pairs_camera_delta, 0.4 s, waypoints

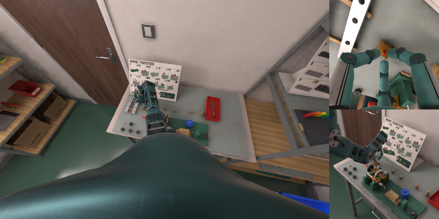R -168 -39 895, 0 50 86, 98 16 -10, 17, tips 0 -17 152, 15 8 153, -14 8 153. Base. Camera 824, 0 -50 -87

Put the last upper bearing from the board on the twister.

position x=+4 y=+15 z=+17 rotation rx=+0.4 ry=+1.1 rz=+2.2 thumb thumb_x=+0 thumb_y=+0 thumb_z=+0 index index_x=+0 index_y=+0 index_z=+0 middle middle_x=+0 middle_y=+0 middle_z=+0 | base forward=+0 left=+0 turn_left=+0.0
